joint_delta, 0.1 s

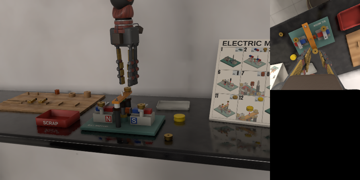R joints 47 34 28 71 0 47 168, 492 -499 151, 0 0 -100, 57 82 0, 35. Torso joints 397. Camera -516 -565 376, 97 4 -26, 3 -100 -5

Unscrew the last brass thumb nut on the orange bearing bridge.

R500503501499500498499500
